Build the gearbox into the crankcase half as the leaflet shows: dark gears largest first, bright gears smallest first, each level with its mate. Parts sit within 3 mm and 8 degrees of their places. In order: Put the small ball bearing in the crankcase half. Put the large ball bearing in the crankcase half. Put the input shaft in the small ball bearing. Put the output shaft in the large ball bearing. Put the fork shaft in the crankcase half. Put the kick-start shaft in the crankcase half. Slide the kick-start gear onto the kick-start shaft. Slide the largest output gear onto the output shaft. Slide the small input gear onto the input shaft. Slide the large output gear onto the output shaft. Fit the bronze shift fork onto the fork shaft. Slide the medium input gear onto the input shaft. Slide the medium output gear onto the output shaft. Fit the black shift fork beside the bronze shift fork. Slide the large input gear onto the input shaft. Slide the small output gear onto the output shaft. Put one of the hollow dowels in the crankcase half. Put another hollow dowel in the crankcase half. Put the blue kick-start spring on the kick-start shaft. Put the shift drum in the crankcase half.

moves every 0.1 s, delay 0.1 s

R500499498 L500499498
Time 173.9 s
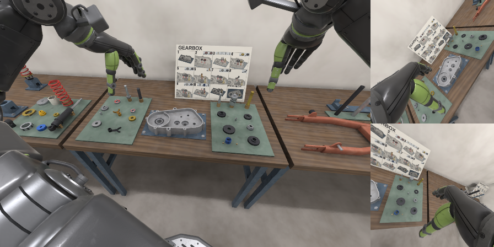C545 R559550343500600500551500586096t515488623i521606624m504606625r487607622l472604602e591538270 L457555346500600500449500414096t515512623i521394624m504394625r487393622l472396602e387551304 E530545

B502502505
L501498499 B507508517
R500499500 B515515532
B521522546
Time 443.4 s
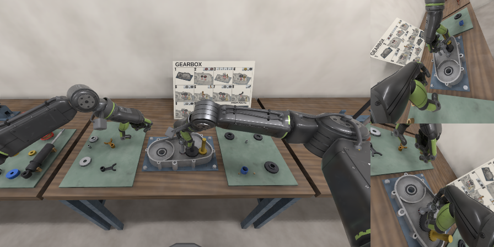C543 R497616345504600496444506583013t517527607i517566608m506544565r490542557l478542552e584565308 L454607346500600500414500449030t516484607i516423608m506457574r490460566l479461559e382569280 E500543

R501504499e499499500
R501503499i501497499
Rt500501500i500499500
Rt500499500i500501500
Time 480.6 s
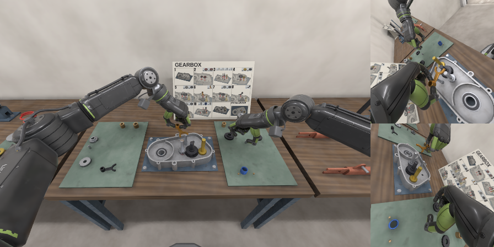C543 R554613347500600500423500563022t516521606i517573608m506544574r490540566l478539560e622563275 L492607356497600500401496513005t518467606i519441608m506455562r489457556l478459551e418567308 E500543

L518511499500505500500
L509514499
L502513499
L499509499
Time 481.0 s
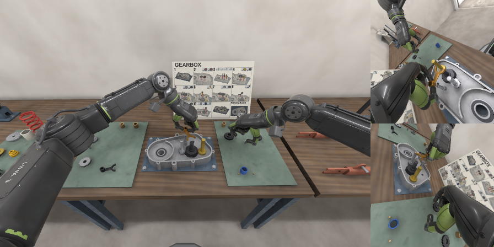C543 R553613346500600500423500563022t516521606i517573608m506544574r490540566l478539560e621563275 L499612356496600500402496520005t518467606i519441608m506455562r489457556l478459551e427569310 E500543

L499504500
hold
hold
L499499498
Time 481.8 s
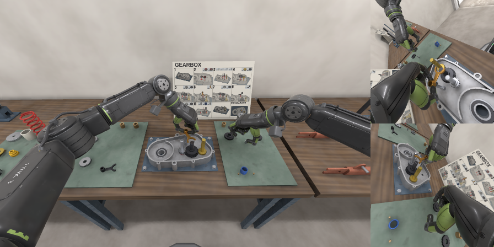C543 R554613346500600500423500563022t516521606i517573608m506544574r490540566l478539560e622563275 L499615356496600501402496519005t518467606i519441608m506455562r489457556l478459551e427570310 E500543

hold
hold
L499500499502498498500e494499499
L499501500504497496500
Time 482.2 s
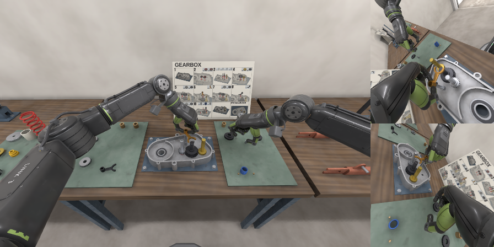C543 R554613346500600500423500563022t516521606i517573608m506544574r490540566l478539560e622563275 L500615356497600501402497520005t518468607i518441607m506455562r489457556l478459551e427570310 E500543

L498501500505497495500
L498502499504497496500
L498502499502498498500
L498501499501499499500
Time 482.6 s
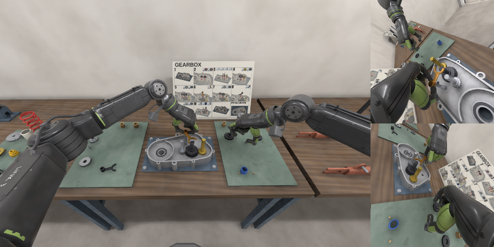C543 R554613346500600500423500563022t516521606i517573608m506544574r490540566l478539560e622563275 L499616357502600507401501515005t518468607i518441607m506455562r489457556l478459551e422572308 E500543

L499500499
hold
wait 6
L500499499499502502500
L500500498499503503500
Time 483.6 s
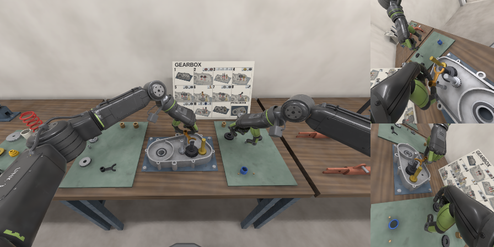C543 R554613347500600500423500563022t516521606i517573608m506544574r490540566l478539560e622563275 L499616357503600507401502515005t518468607i518441607m506455562r489457556l478459551e421572308 E500543

L500500498499502503500
L500500499500501502500
L500499499500501501500
hold
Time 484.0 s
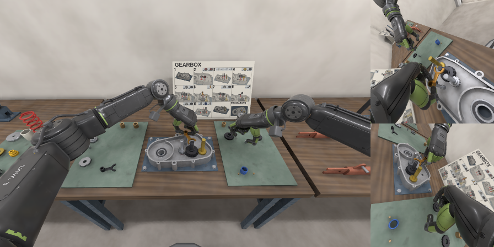C543 R554613347500600500423500563022t516521606i517573608m506544574r490540566l478539560e622563275 L500617357499600506402498518005t518468607i518441607m506455562r489457556l478459551e424572309 E500543

hold
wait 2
L498499499
hold
hold
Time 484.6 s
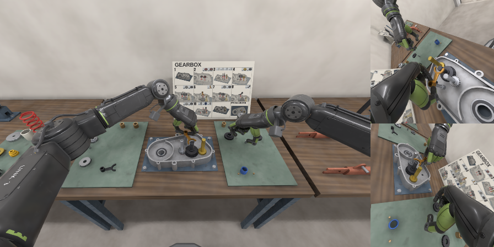C543 R554613347500600500423500563022t516521606i517573608m506544574r490540566l478539560e622563275 L499617357498600506402497518005t518468607i518441607m506455562r489457556l478459551e424571309 E500543

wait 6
L499499498500500501500
L500499498
L500500499500500501500
L500502500
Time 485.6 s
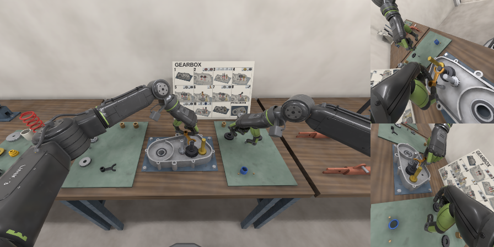C543 R554613346500600500423500563022t516521606i517573608m506544574r490540566l478539560e622563275 L500617356497600506402496518005t518468607i518441607m506455562r489457556l478459551e424571309 E500543

L499503500
L498503500
L498502499
L499502499
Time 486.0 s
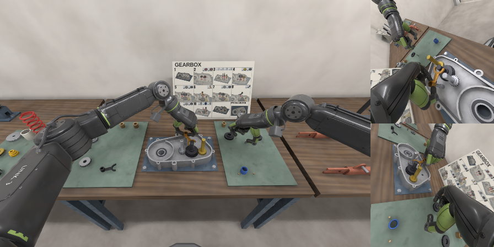C543 R554613347500600500423500563022t516521606i517573608m506544574r490540566l478539560e622563275 L499619357497600506402496518005t518468607i518441607m506455562r489457556l478459551e425572309 E500543

hold
hold
hold
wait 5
L500502499t499496498
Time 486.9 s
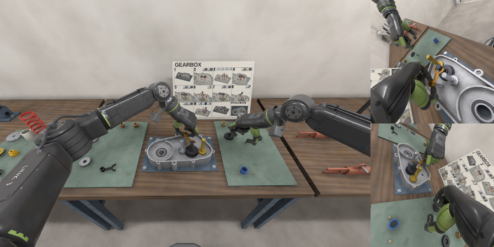C543 R554613347500600500423500563022t516521606i517573608m506544574r490540566l478539560e622563275 L499619357497600506402496518005t518468607i518441607m506455562r489457556l478459551e425572309 E500543

L500505498
L499506498
L498507498
L499508499
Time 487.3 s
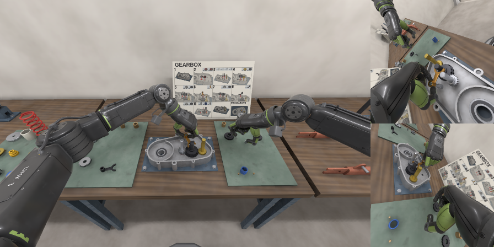C543 R554613347500600500423500563022t516521606i517573608m506544574r490540566l478539560e622563275 L500622357497600506402496518005t517468607i518441607m506455562r489457556l478459551e425573309 E500543

L499507499
L499505499
L498504499
hold
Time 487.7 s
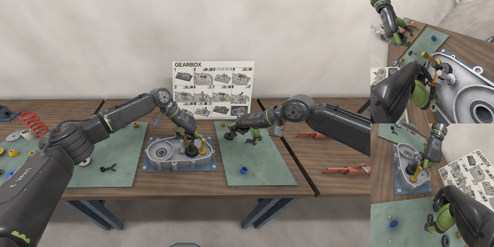C543 R554613347500600500423500563022t516521606i517573608m506544574r490540566l478539560e622563275 L499625356497600506402496518005t517467607i518441607m506455562r489457556l478459551e425575308 E500543

hold
hold
hold
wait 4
L499500499500499500500
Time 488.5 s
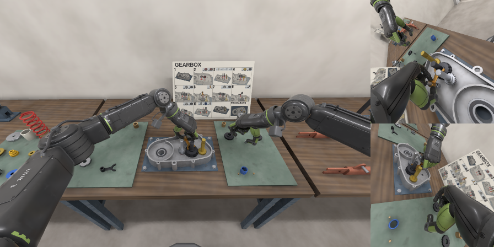C543 R553613347500600500423500563022t516521606i517573608m506544574r490540566l478539560e622563275 L499625357497600506402496518005t517467607i518440607m506455562r489457556l478459551e425576308 E500543

L499500499500497500500
L499501499500497500500
hold
hold
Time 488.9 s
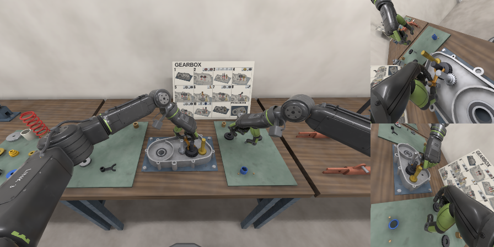C543 R553613347500600500423500563022t516521606i517573608m506544574r490540566l478539560e622563275 L499626357497600505401496515005t517468607i518440607m506455562r489457556l478459551e425576308 E500543

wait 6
L499499500t500498499i500503499
L499497500t500499500i500501500
L499496499t500502500i500498500
L500495498t500505501i500496500
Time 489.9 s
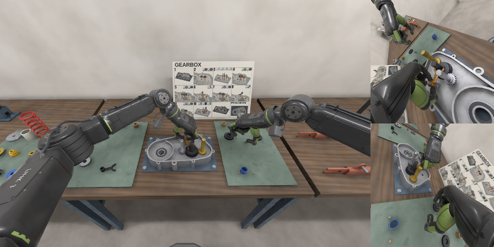C543 R553613347500600500423500563022t516521606i517573608m506544574r490540566l478539560e622563275 L499625357496600505401496515006t517468607i518440608m506455562r489457556l478459551e425576308 E500543

L500495498t499507500i499494499m500501502r500501502l500500502
L499494499t500504500i499494500m500501506r500502504
L499494499r501503505l501502505
L499492499m500500506r500501506l500501503
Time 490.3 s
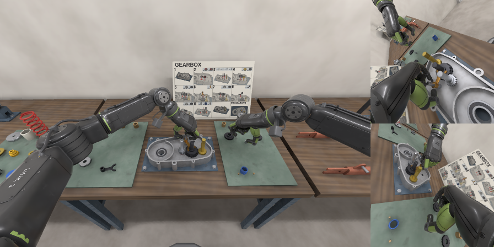C543 R554613347500600500423500563022t516521606i517573608m506544574r490540566l478539560e622563275 L499624356497600505401496515015t517474607i517433607m506456566r490459559l478459553e424575308 E500543

L499488499t500500499m500500506l501502504
L499484500m500501505r500500504l501501503
L499483500e500489502
L500485499l500500502
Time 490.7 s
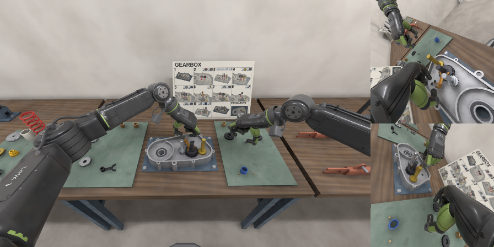C543 R554613347500600500423500563022t516521606i517573608m506544574r490540566l478539560e622563275 L499619357497600505401496515015t517474606i517432607m506456573r490460565l479461558e424573309 E500543

L500490499m500500501r500500501
hold
hold
hold
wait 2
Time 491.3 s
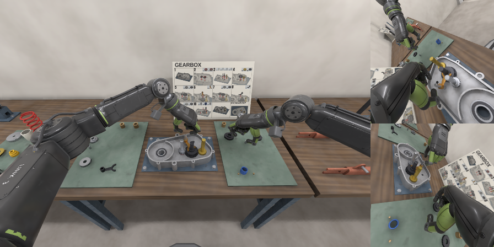C543 R554613346500600500423500563022t516521606i517573608m506544574r490540566l478539560e622563275 L499616357497600505401496515015t517474606i517432607m506457574r490460566l479461560e424570309 E500543

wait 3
L499491498
L498482498500499500500
L491478500500497500500
L481480502500495500500t500502500i500498500
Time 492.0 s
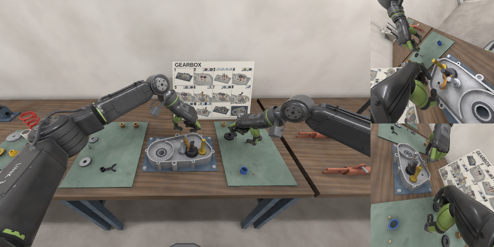C543 R554613346500600500423500563022t516521606i517573608m506544574r490540566l478539560e622563275 L499611356496600505401496514015t517474606i517432607m506457574r490460566l479461560e423569309 E500543

L469488502499493499500
L460496501498491499500t500503500i500497500
L456501502498490500500e468499487
L456502503499490500500t499504500i499496500
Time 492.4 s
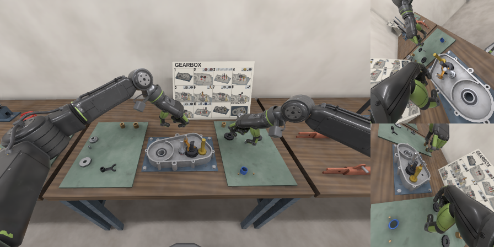C543 R553613347500600500423500563022t516521606i517573608m506544574r490540566l478539560e622563275 L485607357497600503400497502019t517477606i517429607m506457574r490460566l479461560e413567306 E500543

L457502502499490500500
L459500502499490500500t499504500i499496500
L459500503498490500500
L458500504498490500500
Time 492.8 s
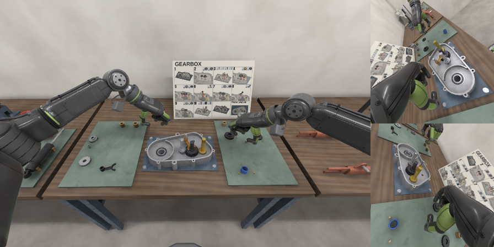C543 R554612347500600500423500563022t516521606i517573608m506544574r490540566l478539560e622563275 L466607359496600501401497487026t516481606i516425608m506457574r490460566l479461560e401566299 E500543

L458501504499490500500e481497485
L459503504500491500500
L458505504500491500500
L458508503500491500500
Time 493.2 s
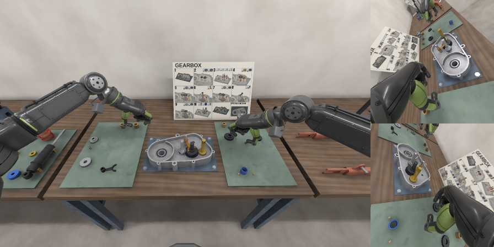C543 R554614347500600500423500563022t516521606i517573608m506544574r490540566l478539560e622563275 L448610361497600499404497472027t516482606i516424608m506457574r490460566l479461560e392567292 E500543

L460507504500491500500
L461508504500491500500
L460507503500492500500
L459506502500491501500e490498489
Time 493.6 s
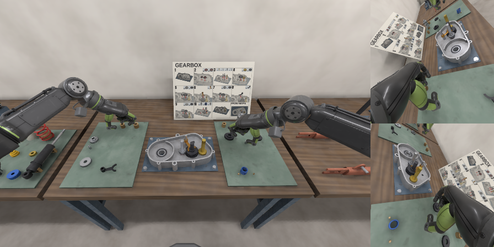C543 R554614347500600500423500563022t516521606i517573608m506544574r490540566l478539560e622563275 L430614363497600499409497459027t516482606i516424608m506457574r490460566l479461560e386569286 E500543

L460508503500491501500
L462509504500491500500
L461509504500491500500
L460507504501491500500
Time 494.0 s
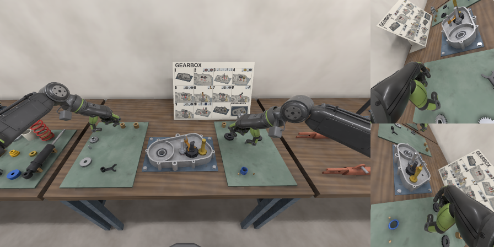C543 R554614347500600500423500563022t516521606i517573608m506544574r490540566l478539560e622563275 L412618365497600498415497447027t516482606i516424608m506457574r490460566l479461560e383569282 E500543

L459507503500491501500
L461508503500492501500
L469516501500494500500
L479524498500496500500e501506500
